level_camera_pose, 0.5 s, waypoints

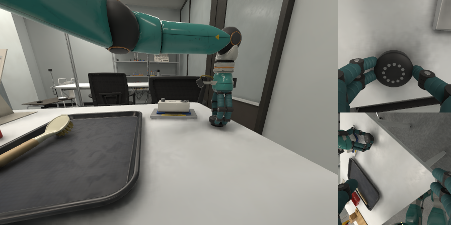R 369 -40 128, -47 77 44, 56 64 -52, 109, tips 0 -64 145, 12 63 146, -12 62 147. L 169 143 406, 0 100 0, 5 0 100, 48, tips 0 33 145, 12 -33 146, -12 -33 147. Base. Head 22 17. Camera 923, 0 30 95, 100 0 0
R592490282453577544556564448109t500500500i500500500m500500500 L542536351500600500505500600048t500500500i500500500m500500500 B500500500 E500500

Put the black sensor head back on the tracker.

Rm500499500 L539523355500600500505500600034t500484496i500512498m500514497 E501499
